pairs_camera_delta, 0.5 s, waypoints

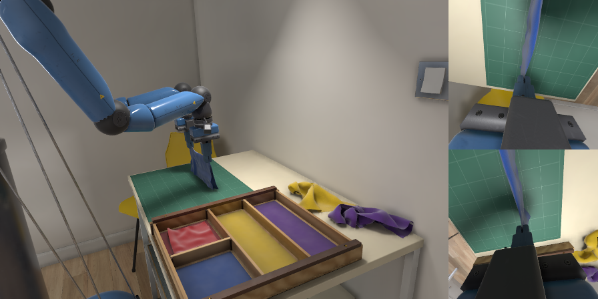R -61 32 1104, 9 94 32, 91 -21 35, 2. L -144 -20 1284, 9 94 32, -91 21 -35, 2. Base. Camera 1286, -7 -95 -31

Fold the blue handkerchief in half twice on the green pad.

R: position x=-37 y=+19 z=-11 rotation rx=+2.8 ry=+1.8 rz=-6.5 grip=-2 | L: position x=-36 y=+19 z=-10 rotation rx=+2.6 ry=+1.4 rz=-6.4 grip=-2 | base forward=+0 left=+0 turn_left=+0.0
